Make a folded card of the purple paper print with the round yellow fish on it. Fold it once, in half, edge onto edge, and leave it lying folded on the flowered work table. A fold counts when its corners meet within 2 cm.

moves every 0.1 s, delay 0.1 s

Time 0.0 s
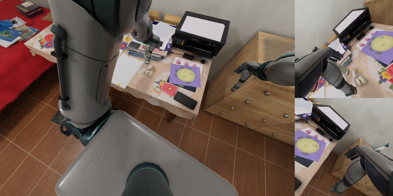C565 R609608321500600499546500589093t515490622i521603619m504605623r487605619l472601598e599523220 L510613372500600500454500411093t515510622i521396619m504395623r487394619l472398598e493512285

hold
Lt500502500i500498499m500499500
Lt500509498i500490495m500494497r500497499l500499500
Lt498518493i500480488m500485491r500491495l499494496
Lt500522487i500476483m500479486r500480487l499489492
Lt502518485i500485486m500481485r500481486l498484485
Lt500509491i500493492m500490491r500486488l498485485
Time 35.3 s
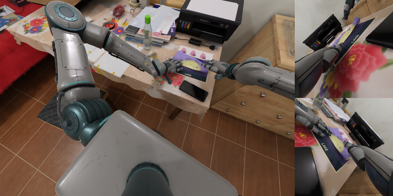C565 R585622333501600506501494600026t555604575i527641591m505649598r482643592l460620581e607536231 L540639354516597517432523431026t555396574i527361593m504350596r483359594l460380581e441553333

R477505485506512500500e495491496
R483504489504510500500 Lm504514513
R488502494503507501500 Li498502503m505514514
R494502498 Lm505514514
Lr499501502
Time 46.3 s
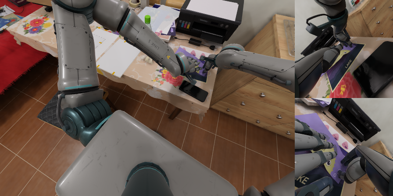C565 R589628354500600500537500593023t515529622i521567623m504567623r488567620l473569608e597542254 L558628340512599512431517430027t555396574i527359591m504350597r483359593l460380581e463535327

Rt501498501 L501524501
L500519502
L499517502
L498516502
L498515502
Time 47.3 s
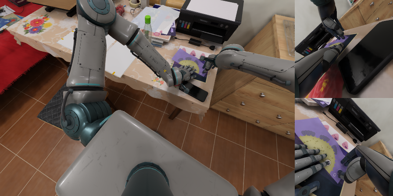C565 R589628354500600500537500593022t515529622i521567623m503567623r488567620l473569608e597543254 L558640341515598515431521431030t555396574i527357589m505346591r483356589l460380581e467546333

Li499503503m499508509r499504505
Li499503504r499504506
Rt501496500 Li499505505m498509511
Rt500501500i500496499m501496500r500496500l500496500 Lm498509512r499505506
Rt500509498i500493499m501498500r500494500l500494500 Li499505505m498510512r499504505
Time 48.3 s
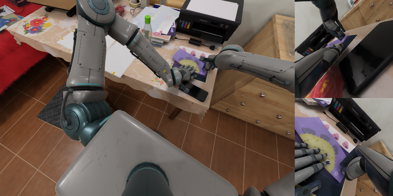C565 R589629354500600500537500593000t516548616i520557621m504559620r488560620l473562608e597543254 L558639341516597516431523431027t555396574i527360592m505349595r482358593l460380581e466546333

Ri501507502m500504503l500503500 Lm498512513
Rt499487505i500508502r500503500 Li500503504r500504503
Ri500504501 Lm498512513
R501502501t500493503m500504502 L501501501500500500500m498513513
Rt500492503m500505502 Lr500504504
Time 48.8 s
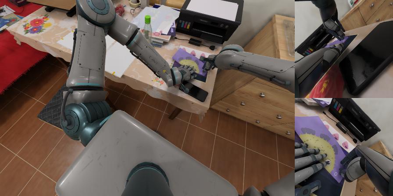C565 R589628354500600500537500593010t515537621i521564623m504560622r488563620l472565608e597542254 L558639342517597518431525432024t555396574i527362595m504352599r482361595l460380581e466546333

Ri500499500 L500503501i500501501r500501502
Rt500492503m500505502 Li500498497r500499499
Rt499492502i500499500 Li500497496m499507507r500498498
R500503501t499491502i500499500 Lr500497497
Rt499490502 Lm499506506r500498499
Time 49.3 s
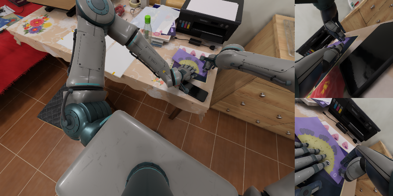C565 R589628354500600500537500593013t515535622i521563623m504562623r488563620l472565608e597542254 L558638342517597518431525432025t555396574i527361592m504353600r482360594l460380581e466546333

R500503500 Lm499506506r500499499
Rt499490502 Lm499505506r500499499
Lm499505505
Rt499490502m500504501 Lm499505505
Lm499505505
Lm499504505
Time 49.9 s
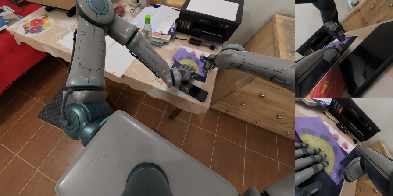C565 R589628354500600500537500593015t515533622i521563623m504563623r488563620l472565608e597542254 L558639342517597518431525432025t555396574i527360592m504352599r482358593l460380581e466546333

Rt499491502m499503500 Lm499504504
hold
Lm499504504
Rm501500500 Lm499504504
Rm501498500 Lm499504503
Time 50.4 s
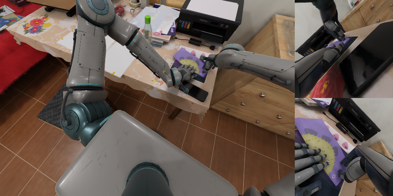C565 R589628354500600500537500593019t515531622i521563623m503566623r488563620l472565608e597542254 L558639342517597518431525432025t555396574i527360592m504351598r482358593l460380581e466546333

Rt498494501m500497500 Lm499503502
Rt498495501 Lm499504503
hold
Rt498496501 Lm499504505
Lm499505506
R501498499t498497501m501499499 L500493501
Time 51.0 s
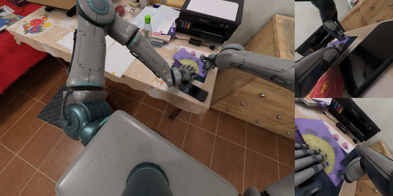C565 R589628354500600500537500593018t515530622i521563623m504563623r488563620l472565608e597542254 L558639341516597517431524432026t555396574i527360592m504351597r482358593l460380581e466546333

R501488499 L500478502m499504505
R501476500t499499501 L499464501
R499467500t501503499 L494455499m501497497
R502466498t501505499e503491489 L482458498m501496496
R508470495t501504499e507494486 L466469496
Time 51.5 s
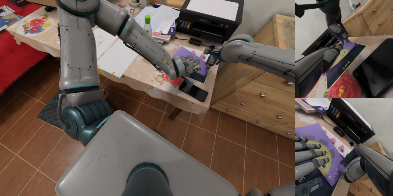C565 R590614353500600500537500593016t514531622i521563623m505562622r488563620l472565608e597538250 L552619341516597517431523432025t555396574i527360592m504351598r482358593l460380581e456534326

R512476494 L462480495m500498498
R512483494 L468486495
R509491495 L480492497
R505497497 L492497499
Lm500499499
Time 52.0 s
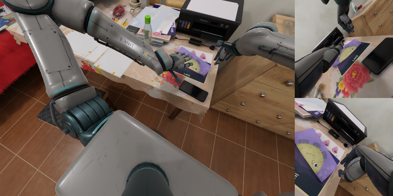C565 R594607351500600500537500593015t515532622i521563623m505562622r488563620l472565608e599536244 L541614339516597516431523432026t555396574i527360592m504350597r482358593l460380581e439533321

hold
hold
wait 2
Lt503502501i500501502
Lt518519511i498507508m500506506r501502502
Lt521546529i496521519m500518516r502510511l502502503
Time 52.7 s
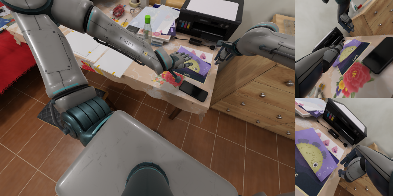C565 R594607351500600500537500593015t515532622i521563623m505562622r488563620l472565608e599536244 L541614339516597516431523432029t561401578i526362595m504351598r482359593l460380581e439533321

Lt500573542i495530522m500535523r503522519l506509511
Lt458586538i497523515m500537519r504530522l509514514
Lt446568521m500524510r503522514l509515513
Lt455537505i499508504m500513504l505509507
Lt480516498m500505501r501507503l502505503
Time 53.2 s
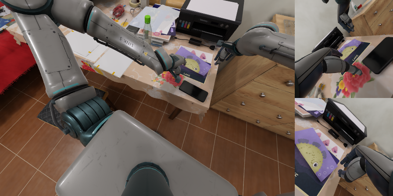C565 R594607351500600500537500593015t515532622i521563623m505562622r488563620l472565608e599536244 L541614339516597516431523432093t525501625i521393617m504392623r487390618l471397597e439533321

Lt491509497
R504499498t500489500i500512501m499512501r500512500l500510500 L504500503499500501500t496494497i500512504m500513500r500515501l502509505
R511495494t500476501i500521501m500520501r500519500l500520498 L512498508497500502500t497491498
R518492490t501469500i500530498m500533500r500531500l497528494 L519496512496500503500i500511503m500511500r500510499
R522491488t501471500i500528496m500529500r500529500l498526491 L523495515496500504500t499490500i500512502m500511500r500510499l500508503
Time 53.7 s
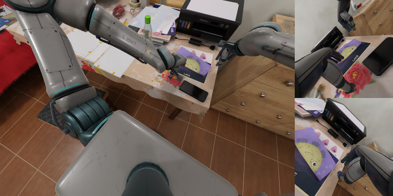C565 R597606349500600500537500593047t515516623i521578624m504578624r488578620l472579607e601536241 L544614341514598513430519431078t515499622i521406622m504406623r487406620l472406602e445530320

R522490487t500480498i500520495m500521499l500517493 L525495517496500505500t500489500i500512501m500512500r500512500l500510503
R522490487t500489499m500511499e511504483 L525495516495500505500t500490500i500512500m500512500r500513500l500509503
R520491488r500503500l501503498e510505485 L525495516495500504500t500493500i500509500m500512500r500513500l500506502
R516493491r500503499 L525497516495500504500t500495500i500507500m500505500r500505500l500506502
R509495495 L524501517496500504500t500495500m500505500r500504500l500503501
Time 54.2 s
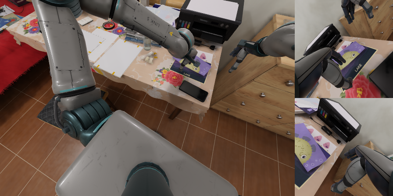C565 R609600342500600500536500593093t515490622i521603619m504605623r487604620l471601598e606537233 L558611351504600503429505430046t515485622i521424623m504424623r487424619l472419607e461528321

R504498498 L524505517497500503500t500493500r500502500l500505501
L522510515497500503500t500497499i500505499m500504499l500504501
L521514514497500503500i500501500m500501500e524519511
L518515512498500502500t500496499i500502500m500501500
L514512510499500501500t501487497i500506499m500503499
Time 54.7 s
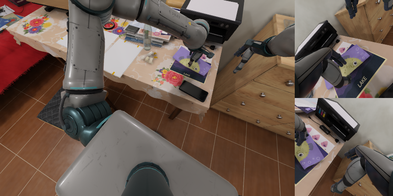C565 R610600342500600500537500593093t515490622i521603619m504605623r487606619l471602598e606537232 L569616358497600497429496430038t515480622i521428623m504427623r487426619l472424608e474536326

L508507506t500497500i500501500m499500500
L503503502500500500500t500503501i500497500m499498500
Lt499506502
Li500497500m500499500
hold
